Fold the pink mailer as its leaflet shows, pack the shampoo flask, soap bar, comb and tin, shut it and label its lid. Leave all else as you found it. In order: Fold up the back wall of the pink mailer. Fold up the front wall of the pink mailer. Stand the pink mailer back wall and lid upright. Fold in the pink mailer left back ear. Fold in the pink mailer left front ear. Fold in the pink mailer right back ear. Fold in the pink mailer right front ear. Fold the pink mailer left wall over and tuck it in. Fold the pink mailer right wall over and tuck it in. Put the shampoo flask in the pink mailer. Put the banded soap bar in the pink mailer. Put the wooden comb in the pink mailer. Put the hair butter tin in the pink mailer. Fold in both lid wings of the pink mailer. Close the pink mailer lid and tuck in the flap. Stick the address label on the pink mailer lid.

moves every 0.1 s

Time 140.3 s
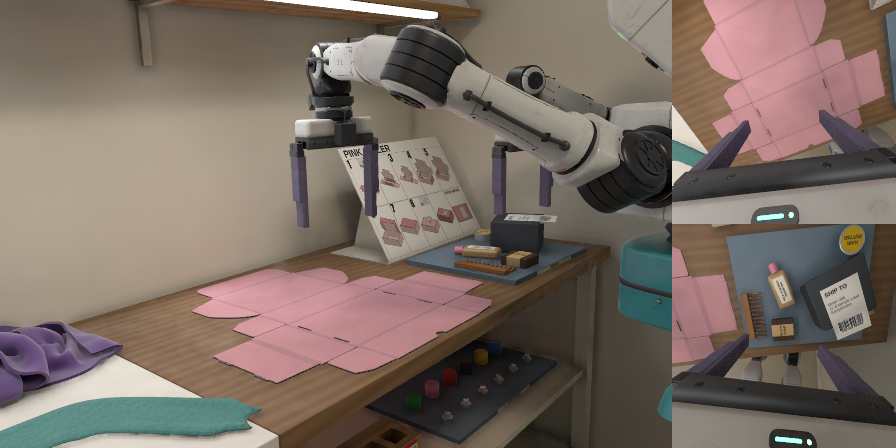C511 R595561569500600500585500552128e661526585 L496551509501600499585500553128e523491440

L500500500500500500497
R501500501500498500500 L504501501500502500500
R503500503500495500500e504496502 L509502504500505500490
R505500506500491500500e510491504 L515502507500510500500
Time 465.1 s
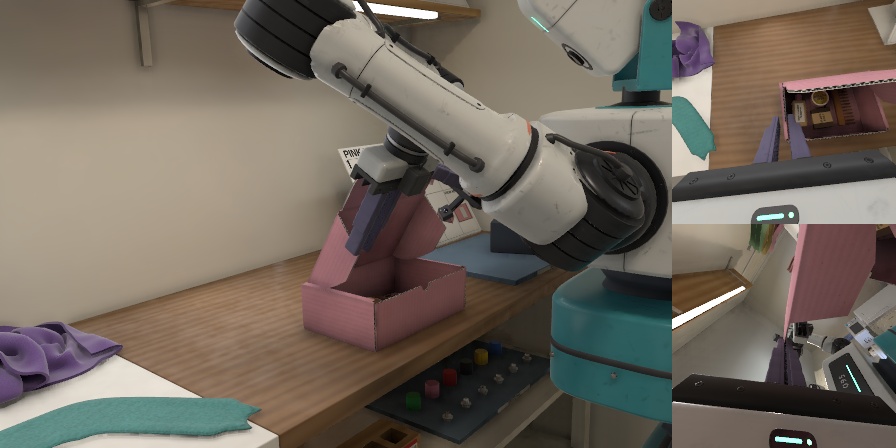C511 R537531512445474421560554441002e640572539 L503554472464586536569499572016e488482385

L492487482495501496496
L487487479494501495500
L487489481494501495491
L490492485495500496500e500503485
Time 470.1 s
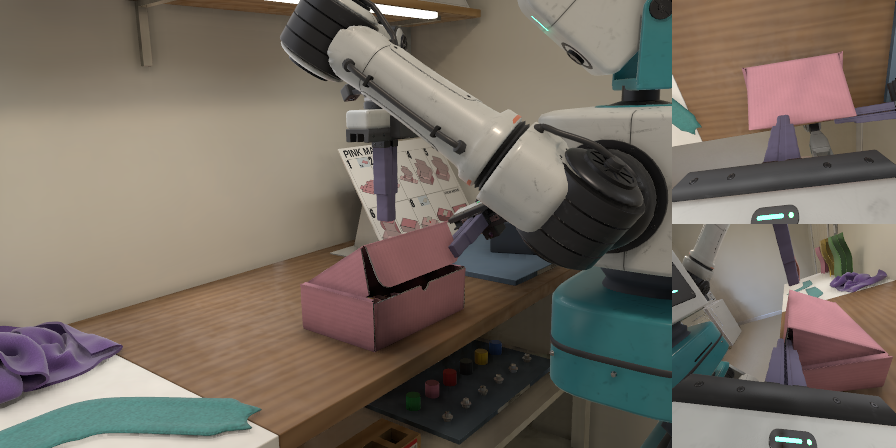C511 R544567505442528424435541564002e639587525 L516548490500600499570501571000e495482418

R500501501502500501500
hold
hold
R500501500501500501500
R500502501502500502500
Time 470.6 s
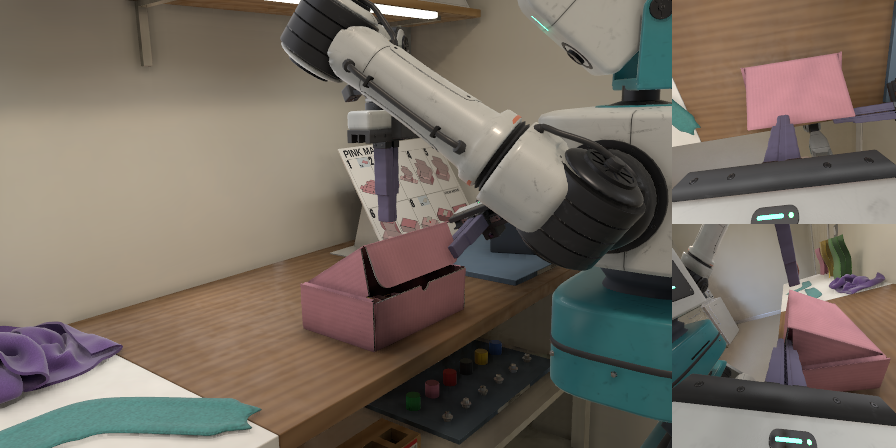C511 R544567505441528424435539565002e639587525 L516548490500600499570500571000e495482418

R500503501504500503500
R500504501504500504500
R500504500504500504500
R499503500504500504500
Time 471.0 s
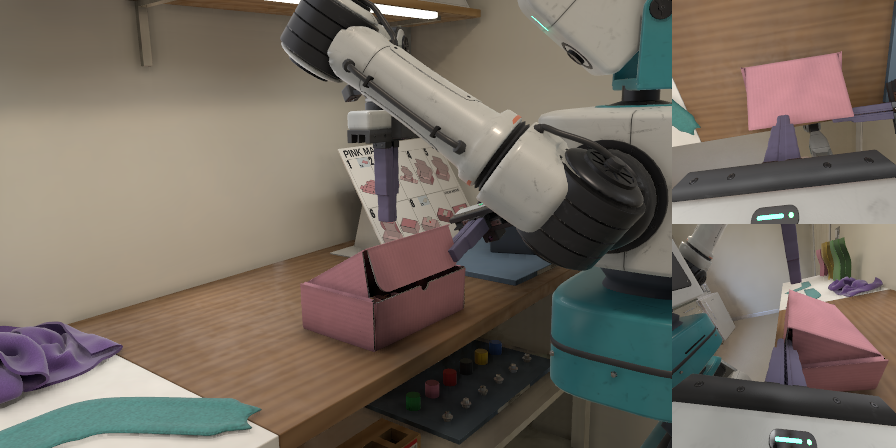C511 R543568505440529425433534566002e640588524 L516548490500600499570500571000e495482418

R499502501504500503500
R499502501503500503500
R499502501502501502500
R500500500
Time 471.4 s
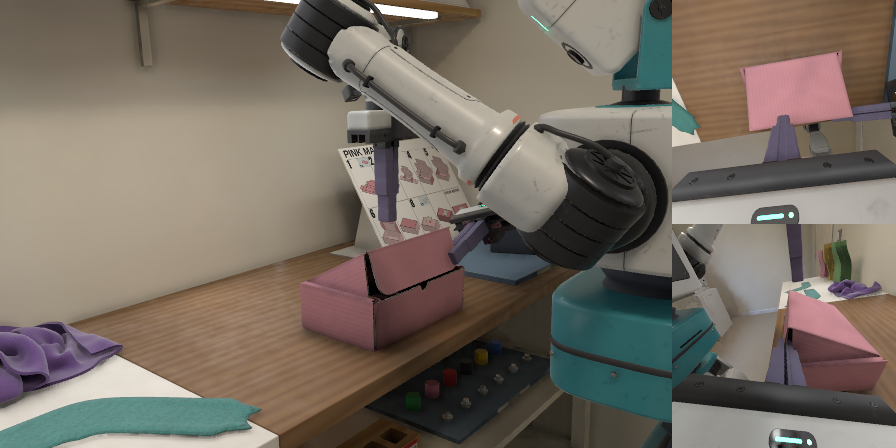C511 R543570505440530426432528567002e640588524 L516548490500600499570500571000e495482418

hold
hold
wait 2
R499501501502500502500
R499502501
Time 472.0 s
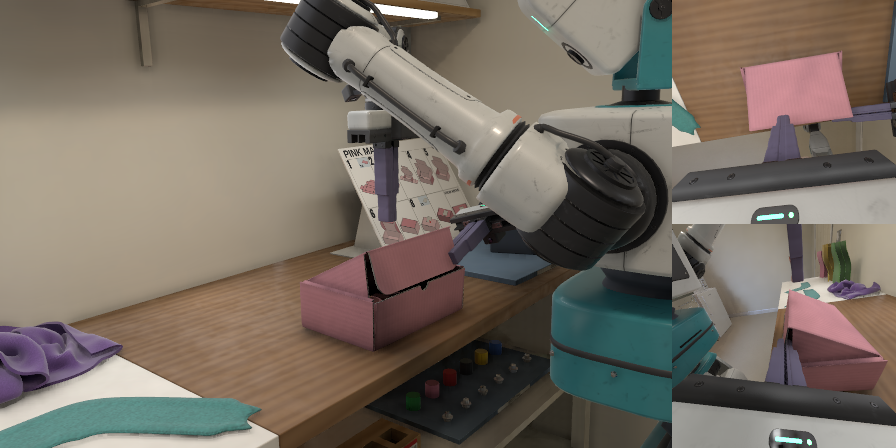C511 R543570505439530426431527567002e641588523 L516548490500600499570500571000e495482418

R499502500503501503500
R500502500503501503500
R500502500
R500503500502500502500
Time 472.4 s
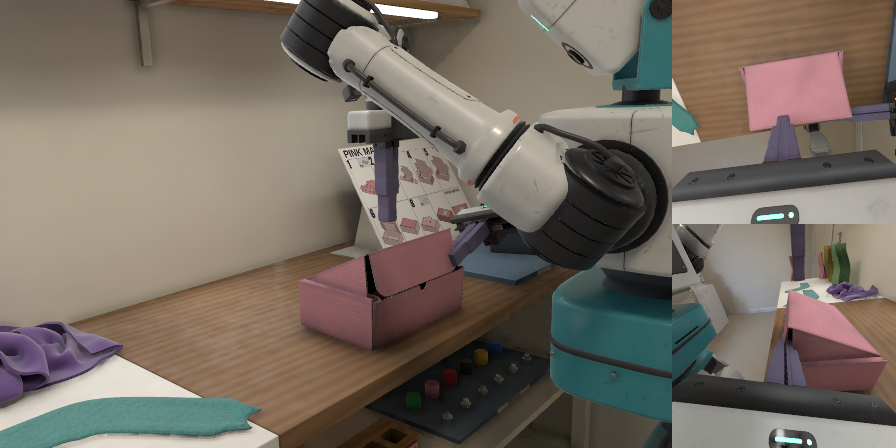C511 R543570505438530427431524568002e641589523 L516548490500600499570500571000e495482418

R500503500502500502500
R500502500502500502500
hold
R500501500502500501500
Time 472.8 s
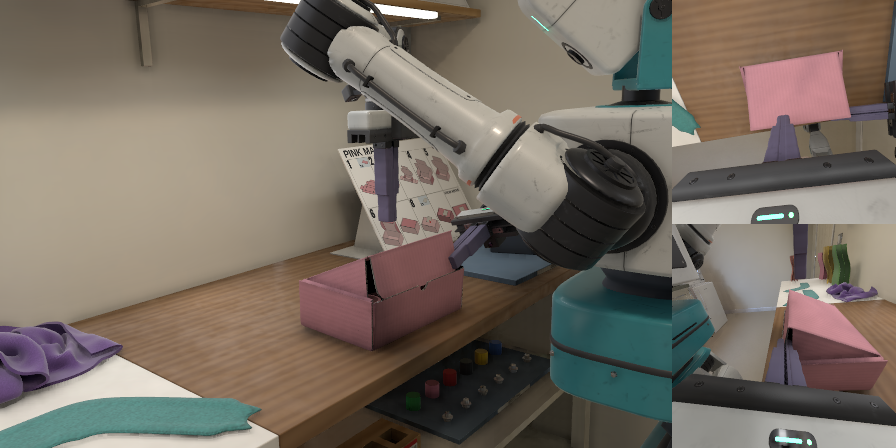C511 R543571505438530428431522569002e642589522 L516548490500600499570500571000e495482418

hold
hold
hold
L501503501
L502506502
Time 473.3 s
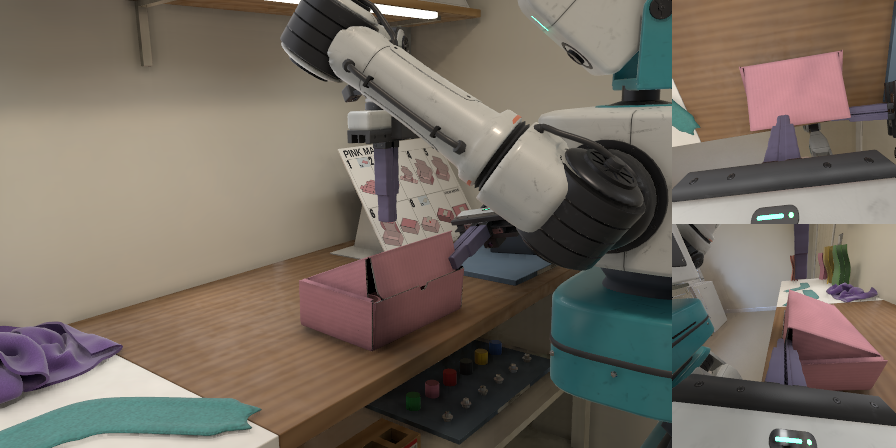C511 R543572505438530428430521569002e642589522 L516549490500600499570500571000e495482418

R500501501 L503509503
R500501500 L504511504
L504513504e502502506
R500501500500500500500 L504513504
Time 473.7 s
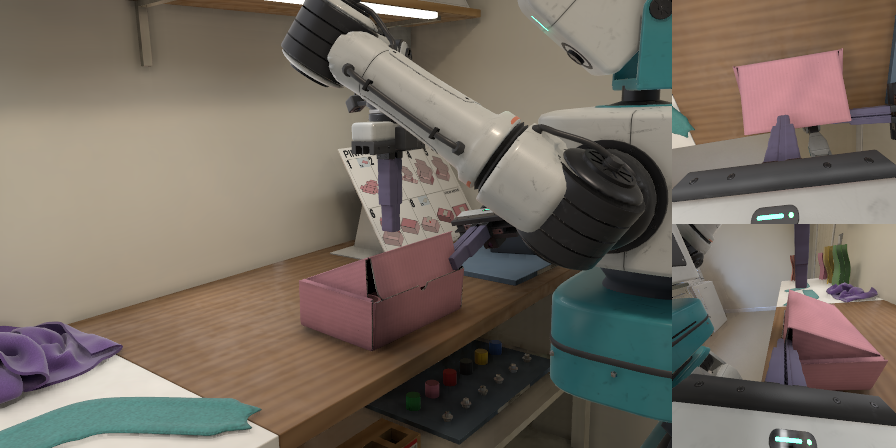C511 R543572505438530428430521569002e642589522 L518553492500600499570501571000e495483420

R501501500 L503509503
R501501499 L502507502
hold
L501501501
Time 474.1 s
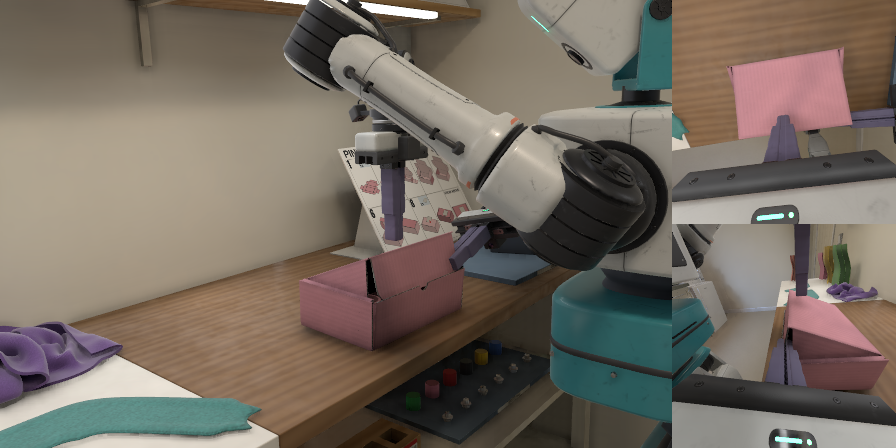C511 R543572505438530428431521569002e642589522 L519557493500600499570500571000e495484421

hold
hold
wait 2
L500501500
L500502500
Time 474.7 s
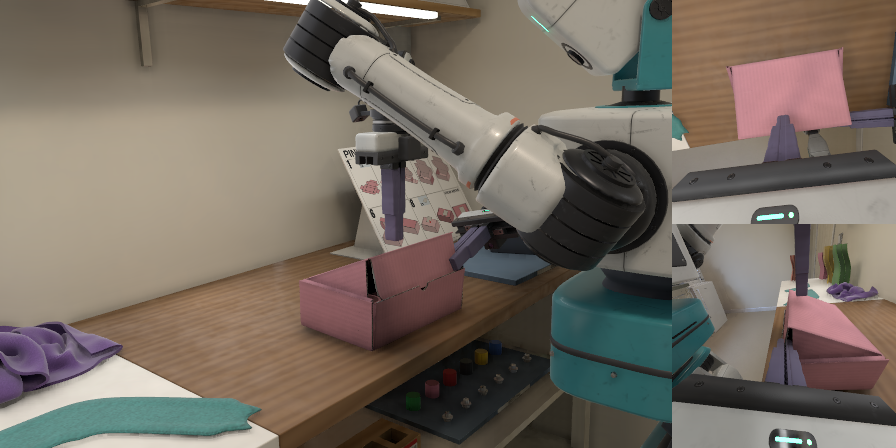C511 R544572505438530428431521569002e642589522 L519557493500600499570500571000e496485421

L500502499
L500502499
L500502500
L500502500
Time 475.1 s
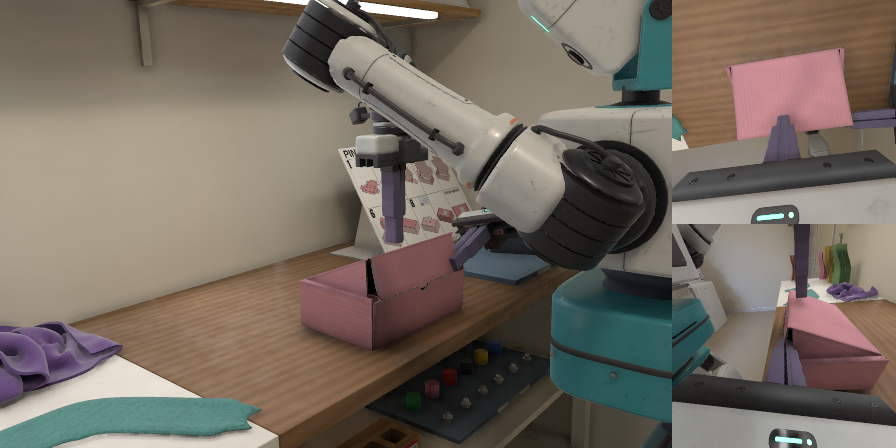C511 R544572505438530428431522569002e642589522 L519558493500600499570500571000e495485421

L500502500
L499502500
L499502500
L500502500
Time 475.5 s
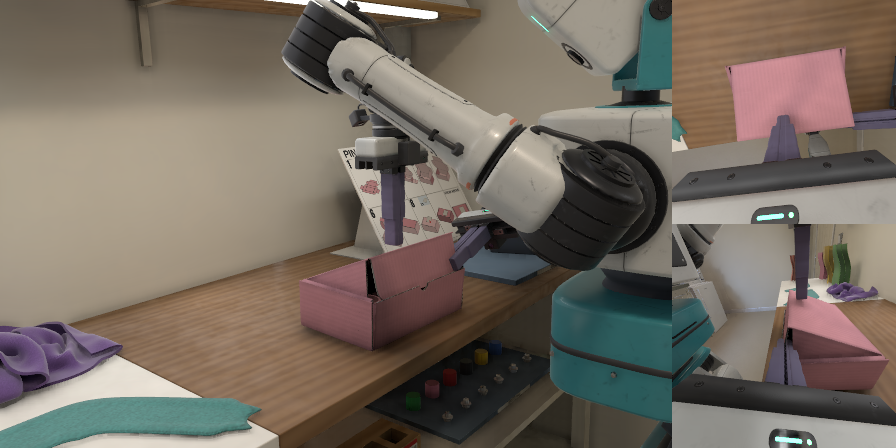C511 R544572505438530428431522569002e642589522 L519559493500600499570500571000e495485422

L500502500
L500502500
L500502500
L500502500
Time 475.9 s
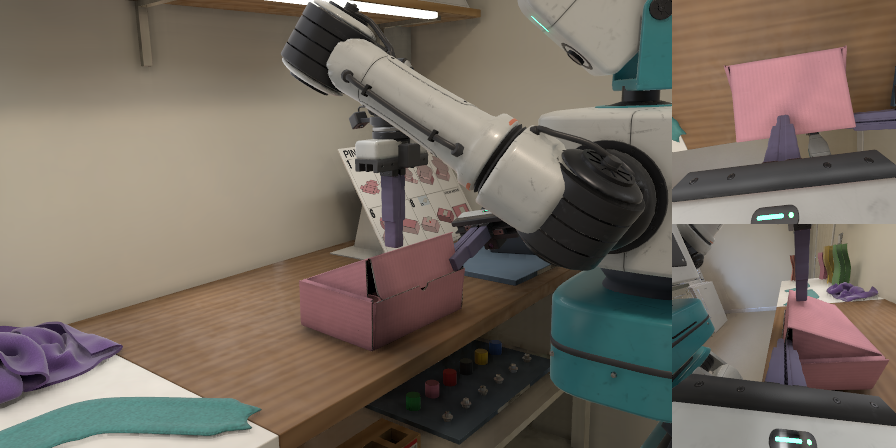C511 R544572505438530428431522569002e642589522 L519560493500600499570500571000e495486422

L500502500
L500502500
L500503500
R500500500500500500500 L500500500
hold
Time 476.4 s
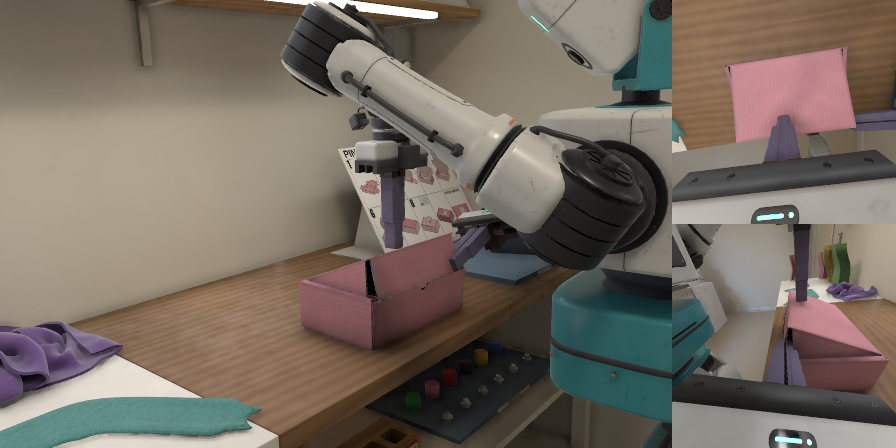C511 R543572505438530428431522569002e642589521 L518560493500600499570500571000e495486422

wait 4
R500500500501500501514
R500500500501500501507 L501500500
hold
R500500500500500500500
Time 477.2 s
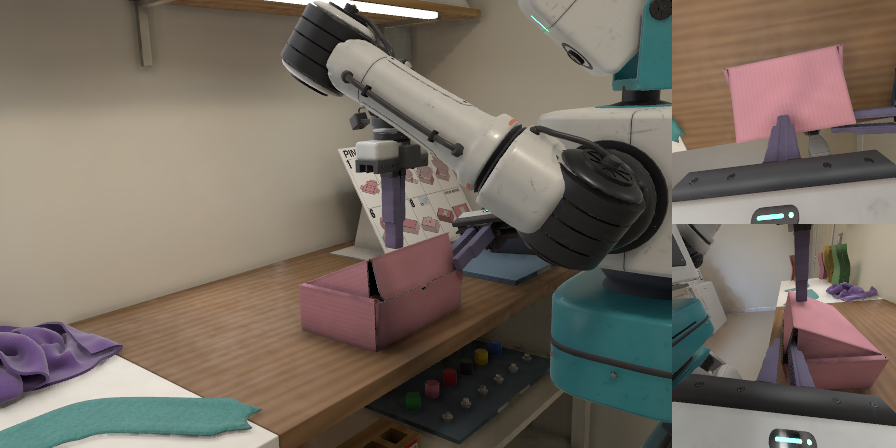C511 R544572505438530428431521569015e642589521 L519560493500600499570500571000e495486422

R500500500 L500501500
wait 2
R501500499
hold
R502499500
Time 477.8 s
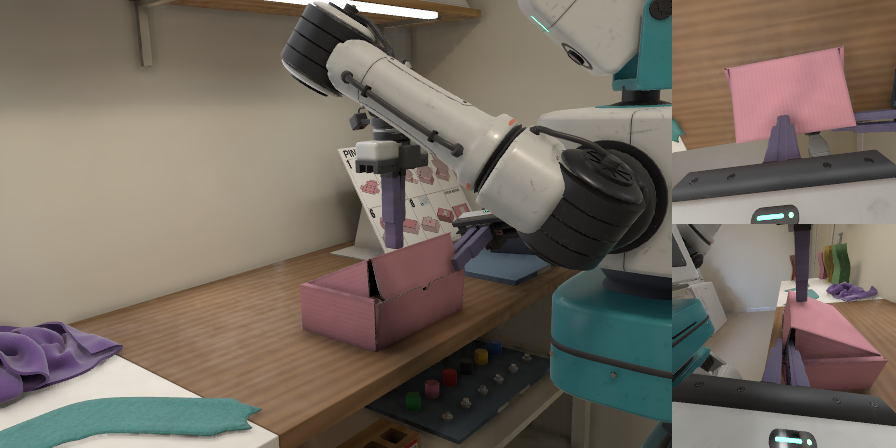C511 R544572504438530428431522569007e643589521 L519560493500600499570500571000e495486422

R503499502 L500501500
R504499503
R504498505
R505497506
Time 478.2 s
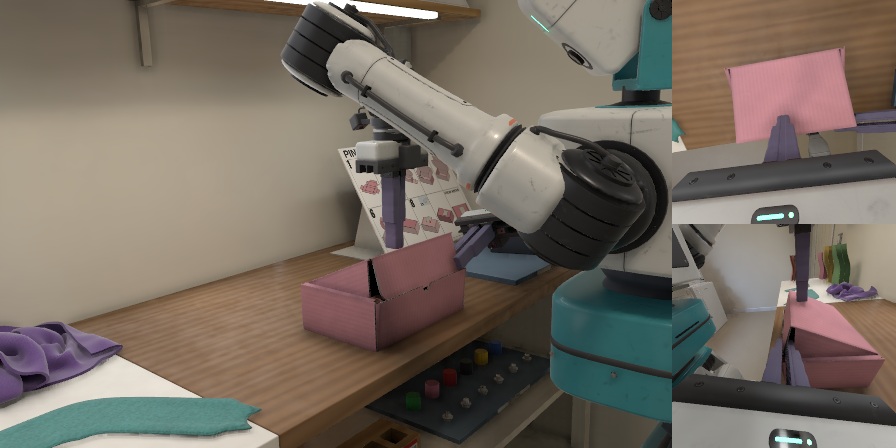C511 R545572506438530428431522569007e643589522 L519560493501600499570500571000e495486422

R507497507
R508497508
R508496509
R509496509
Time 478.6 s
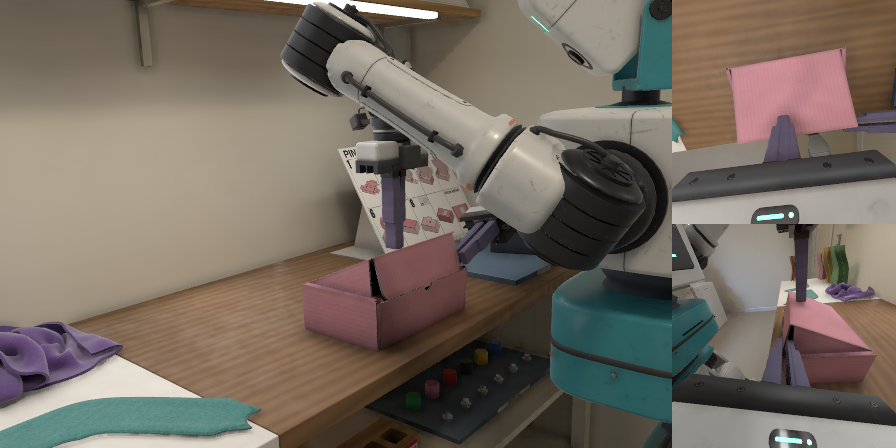C511 R548570508437530428431522569007e645588523 L519560493501600499570500571000e495486422

R508496509 L500501500
R507497509 L500502500
R505497506
hold
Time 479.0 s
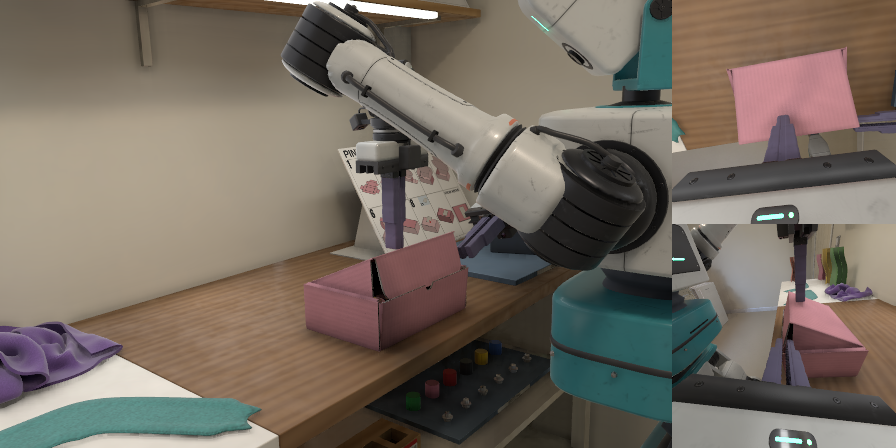C511 R552569512438530428431522569007e647586524 L519560493500600499570500571000e495486422

R500500501
hold
R500500500
L500502500
L501504500
L502507499
L503508499499500499500
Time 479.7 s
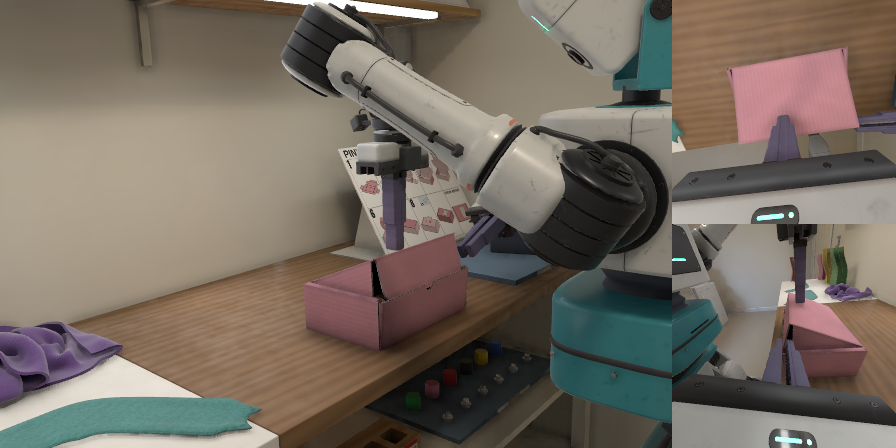C511 R552568512438530428431522569007e647586524 L519561493500600499570500571000e494486422

L502507499
L502507500
L502507500
L502507500
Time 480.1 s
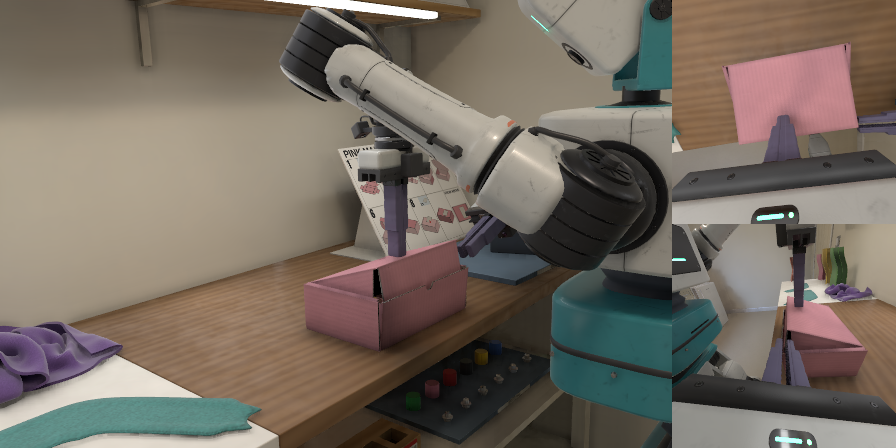C511 R552569512438530428431522569007e647586524 L520564492501600498570501571000e494487423

L502506500
L502506500
L501507499
L501507499
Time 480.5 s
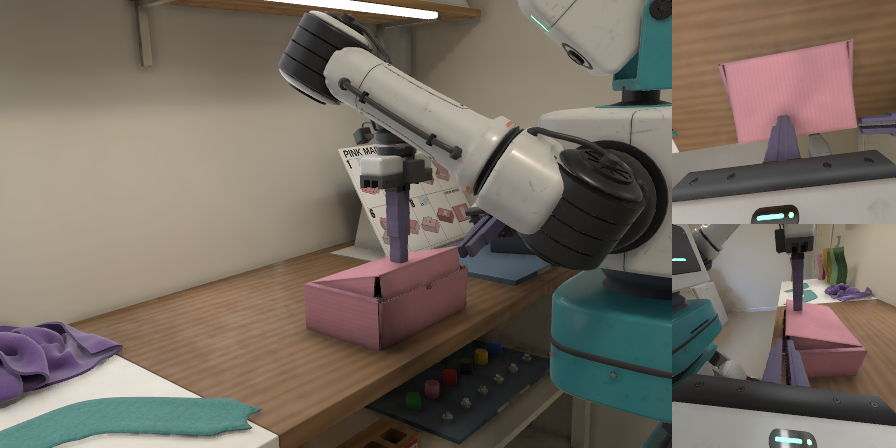C511 R552569512438530428431522569007e647586524 L520566492501600498570501571000e494488423

L501506499
L500506500
L500506500
L500506500
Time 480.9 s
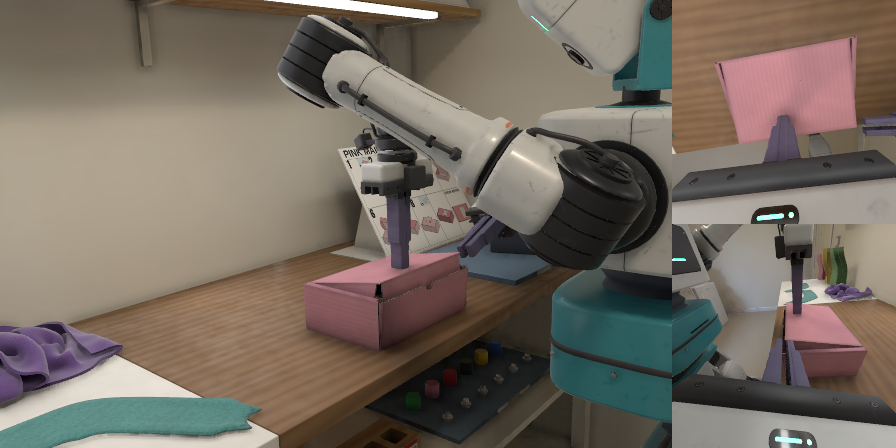C511 R552568512438530428431522569007e647586524 L521569492501600498570500571000e493489423

L500506500
L500506500
L500505500
L500505500
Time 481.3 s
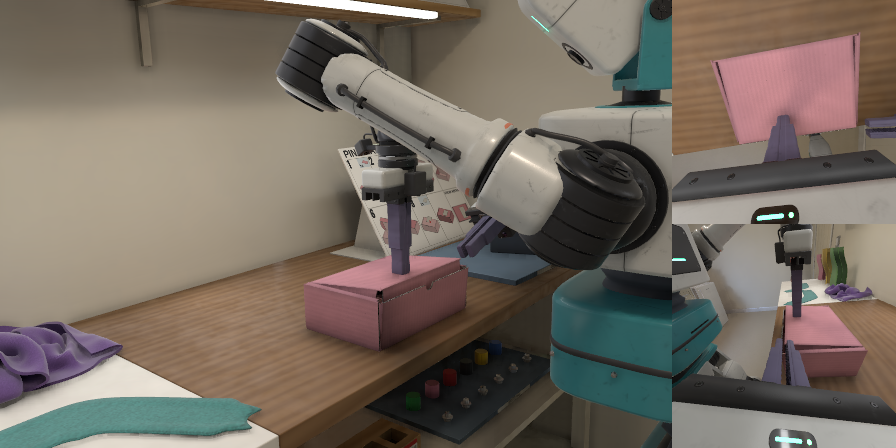C511 R552569512438530428431522569007e647586524 L521571491501600498570500571000e493490423

L500506500
L500506500
L500506500
L500506500
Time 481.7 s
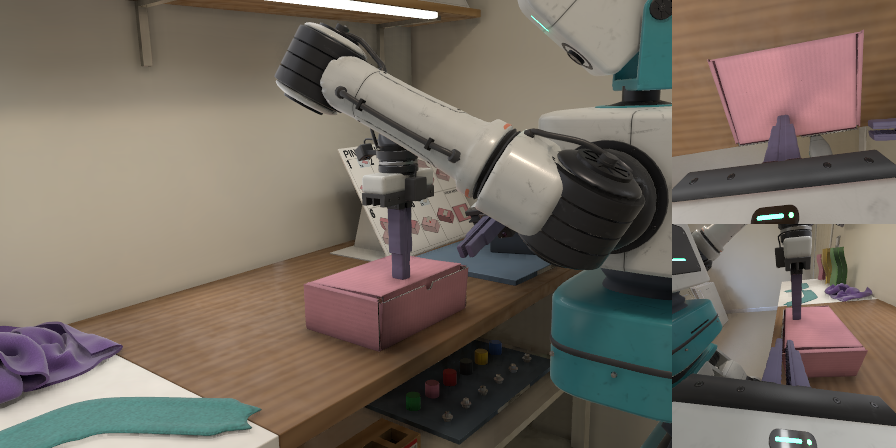C511 R552569512438530428431522569007e647586524 L521573491501600498570500571000e492491424

L500505500
L500503500
hold
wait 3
L500499500
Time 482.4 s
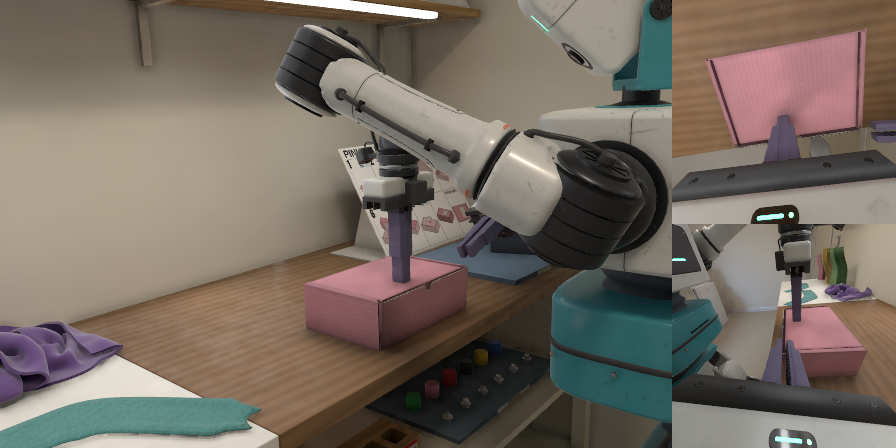C511 R552569512438530428431522569007e647586524 L521574491501600498570500571000e492492424

L500498500
L500496500e502495498
L500494500
L500492500
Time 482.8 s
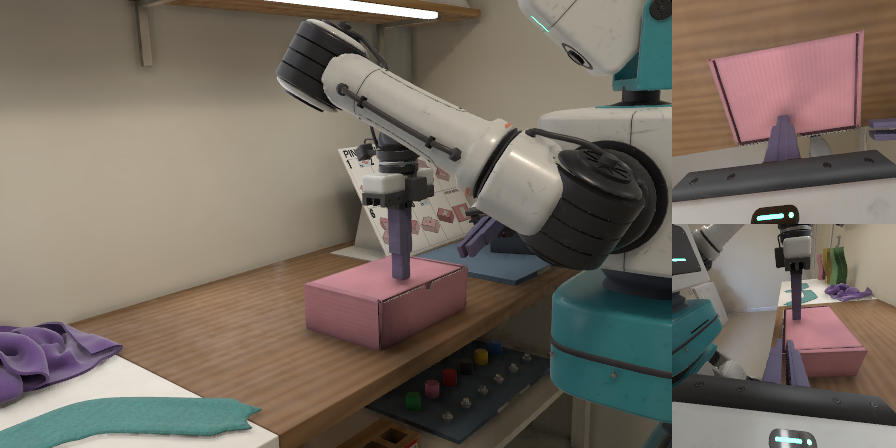C511 R552569512438530428431522569007e647586524 L521572491501600498570500571000e493490424

L500490500
L500488500
L500486500
L500484500
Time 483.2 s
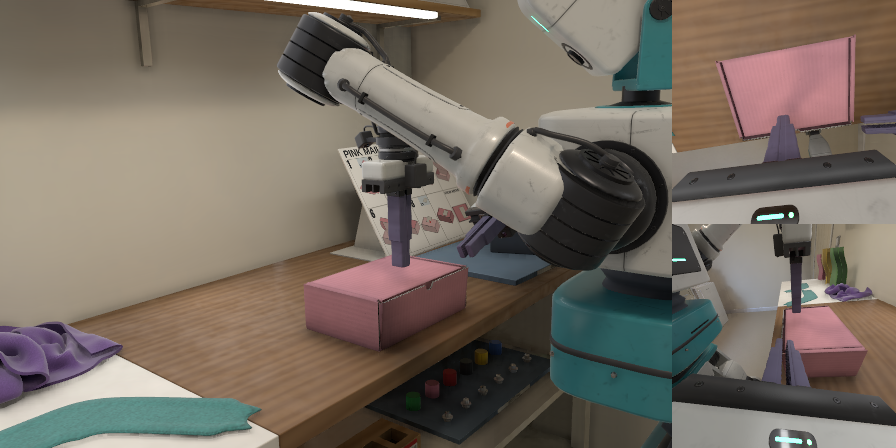C511 R552569513438530428431522569007e647586524 L521567491501600498570500571000e493488423

L500483500
L500487500
L500492501
L500496500
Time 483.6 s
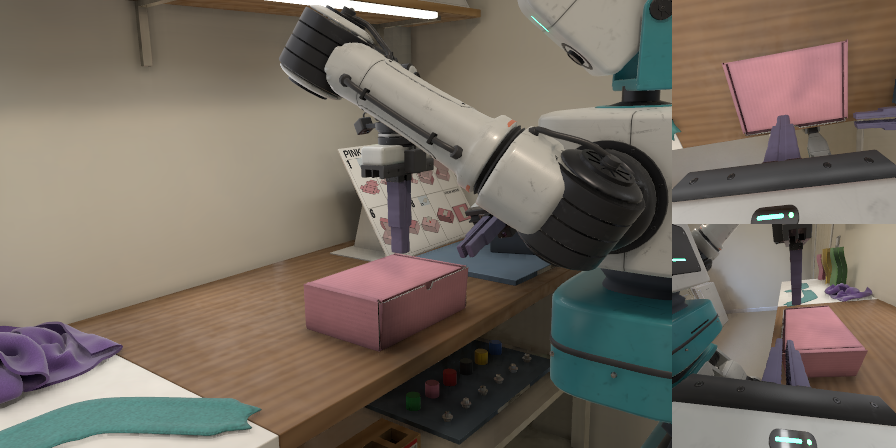C511 R552569512438530428431522569007e647586524 L521562491501600498570500572000e494487422

L500499500
hold
hold
B496500500
B485500500
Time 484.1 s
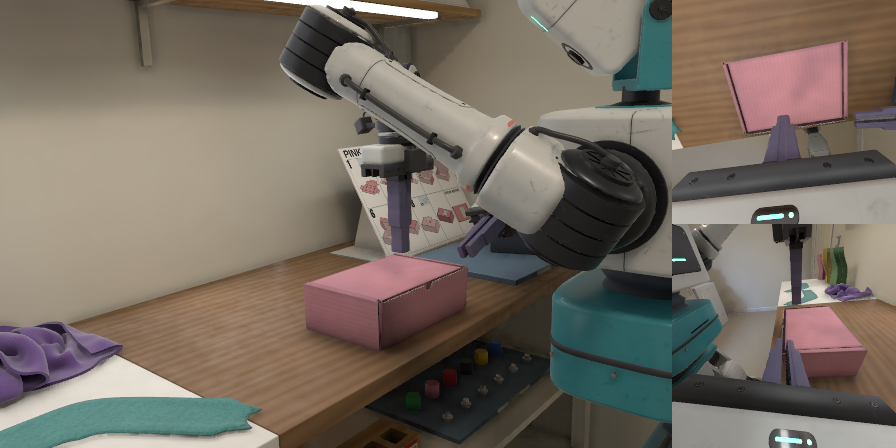C511 R552569512438530428431522569007e647586524 L521561491501600498570500571000e495487421

B470500500
B456500500
B447500500
B445500500
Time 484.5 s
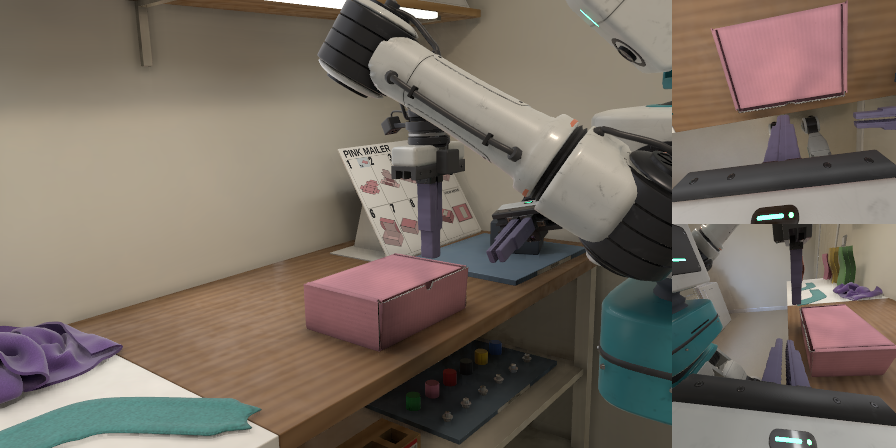C511 R565569500438530428431522569007e660586512 L534562479501600498570500571000e507487410

B449500500
B459500500
B472500500
B487500500
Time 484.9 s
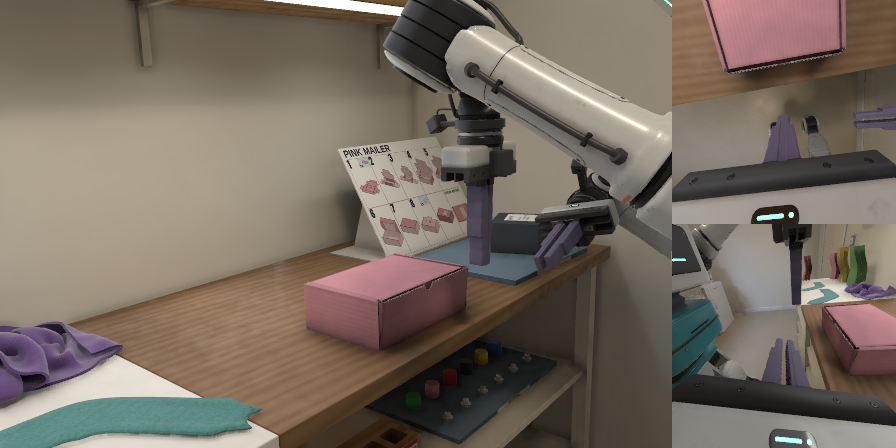C511 R578568488437530428431521569007e674586499 L548561467501600499570500571000e521487397

hold
hold
hold
hold
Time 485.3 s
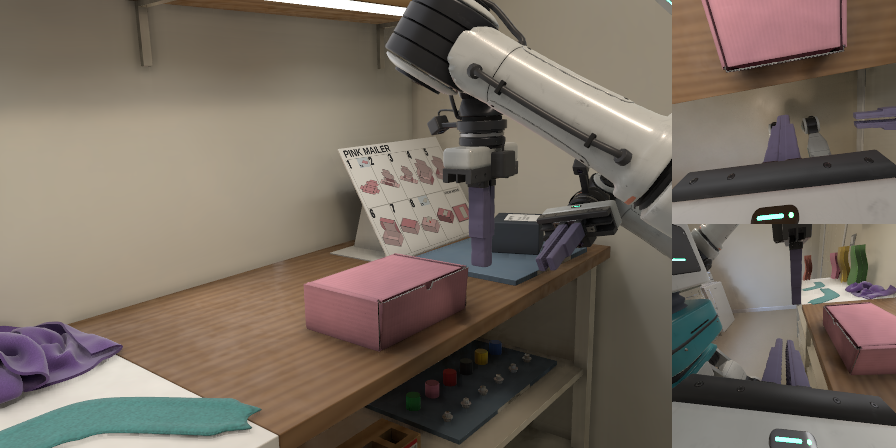C511 R579569487438530428431522569007e674586499 L548562466501600498570500571000e522487396

hold
hold
R504500506497503500500 L498500501
R509500513494505500500 L495499502501501501500
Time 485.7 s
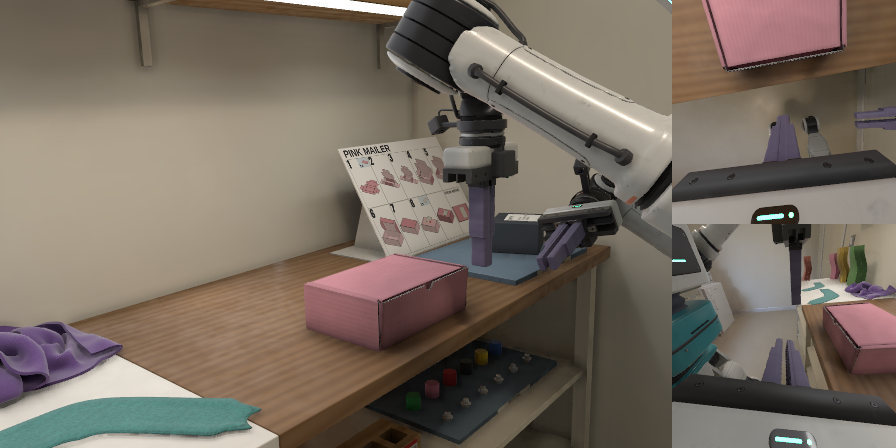C511 R580569488436529428432523570007e676587498 L548561466501600498570500571000e522487396

R514499520491508500500 L492498504502502501500
R517498525488511500505 L490497505502502502500
R518499527487512501500 L489498505502502502500
R519499528487511501503 L489498504502502502500
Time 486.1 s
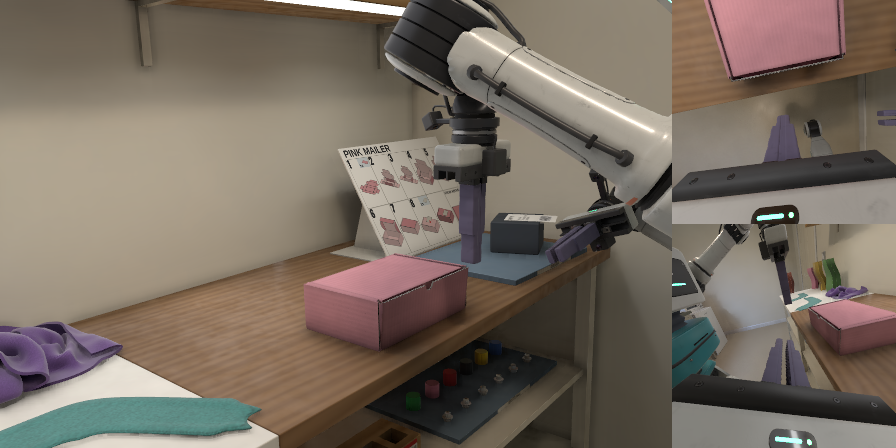C511 R586568497427519434441533574007e684588492 L545561468499600501572500570000e521487395

R518499528487511500500 L489498504502502502500
R518499527487511500504 L489497505
R518499527487512501500 L489497505502501501500
R518499527487512501500 L489498505502502502500
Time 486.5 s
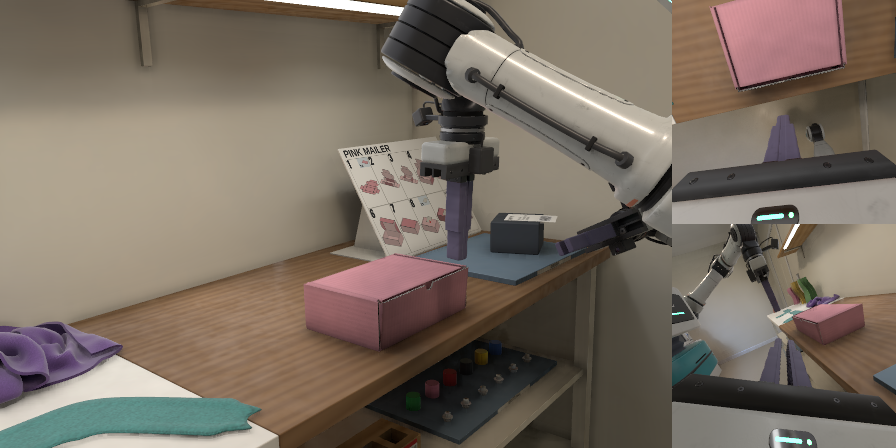C511 R596568511415504448456549575010e690590486 L539559470497600504574499568000e520488395

R518499527488511500500 L489498504502502502500
R518499528488511500500 L489497505502502502500
R517499528487512500500 L489497505502502502500
R517499528487512501503 L489498504502502502500
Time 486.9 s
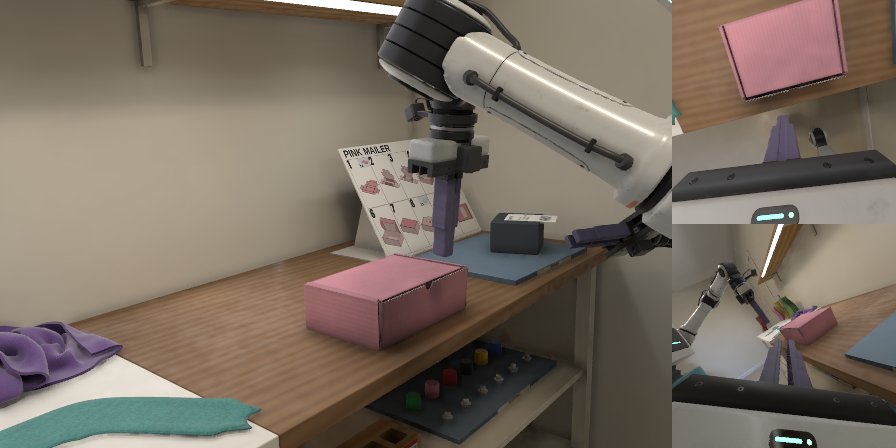C511 R604567523407495464469564571011e694590480 L534558472494600507576500565000e519488394

R517500528487511501500 L490498504502502502500e500498497
R516501529487511500500 L490498505502502501500
R516502530487512500500 L490497505502502501500
R515503530487512501500 L489497505502502502500
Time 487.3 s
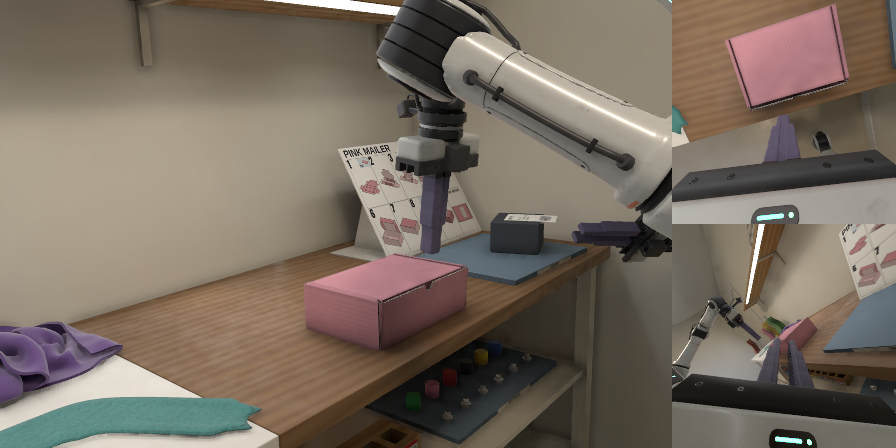C511 R612568536402489483481577561014e697591477 L530557474493599510578499563000e519488393

R515503530488512501500 L489497505503502502500
R514503531488512500505 L489498505502502502500
R514503531487512500500e507497496 L489499504502502502500
R514503531487512500500 L489499505502502502500
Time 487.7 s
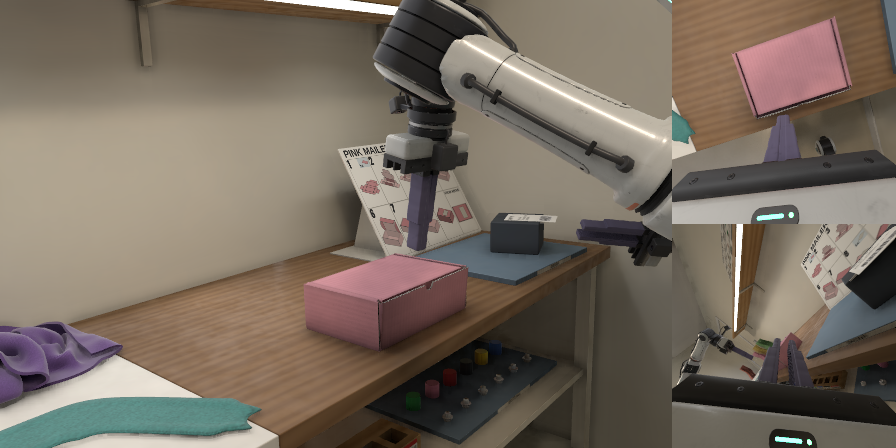C511 R618569549401487503490587547014e699590475 L525556476490599514580499560000e518489392

R514503530487512500500 L489498504502502502500
R514503530487512501500 L489497504502502501500
R514503531488512501500 L489497505502502501500
R514503531487512500500 L489498505502502502500
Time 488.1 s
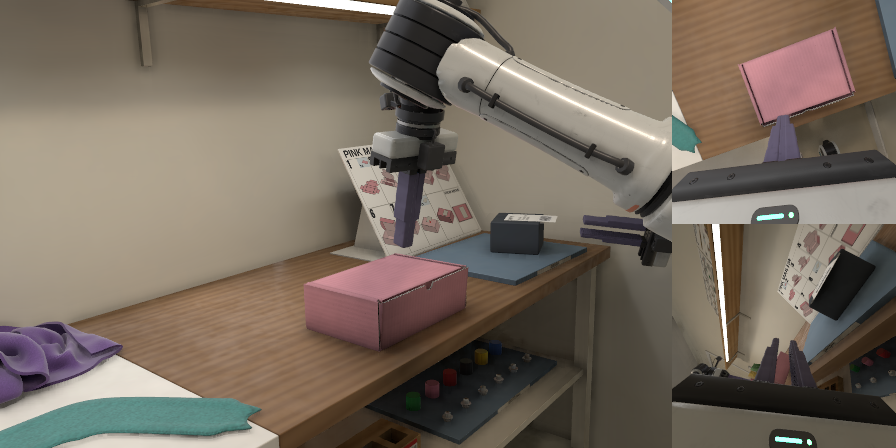C511 R624570561403488521495594533019e701589474 L521555478489598517582499558000e517490392

R514503531487512500500 L489497505502502502500
R514503530488512500503e509493501 L489497505502501502500e501498498
R511503530488512500500 L489497505502502502500
R508503530489511501500 L490497505502502502500
